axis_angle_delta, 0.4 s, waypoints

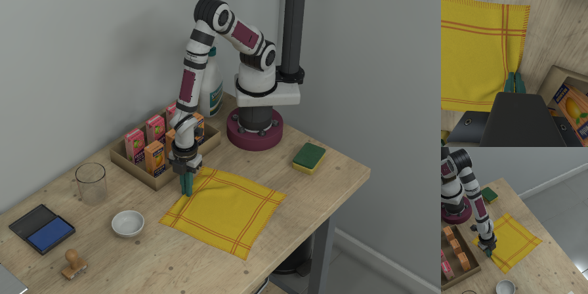R 249 -211 913, 0 0 -100, -54 -84 0, 3. Camera 1574 -197 2245, -75 4 -66, 6 100 0

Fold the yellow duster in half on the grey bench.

position: 0.3 0.4 0.1; gripper: 0.0
